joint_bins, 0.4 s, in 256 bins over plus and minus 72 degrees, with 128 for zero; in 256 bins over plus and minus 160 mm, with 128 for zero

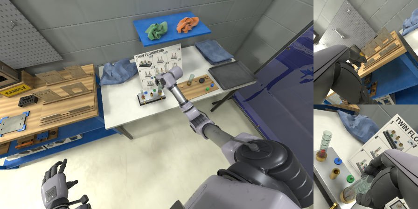R joints 23 19 91 21 -77 -3, 593 -384 957, -1 0 -100, 100 6 -1, 31, tips 14 23 124, 22 68 125, 5 69 124, -12 43 55, -28 40 51. L joints -21 21 136 2 -49 14, 432 322 1016, 48 6 -88, -88 8 -47, 96, tips 15 12 123, 26 -105 124, 5 -106 125, -16 -106 122, -40 -102 103. Torso joints 520. Base. Head -39 62. Camera 210 -40 1614, 36 -29 -88, -63 -78 0

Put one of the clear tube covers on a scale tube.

135 107 114 61 117 203 41 128 126 129 128 129 128 128 128 128 128 128 128 128 128 128 128 128 128 128 128 128 255 128 128 128 128 128 128 128 128 128 128 128 128 128 128 128 128 128 128 128 128 128
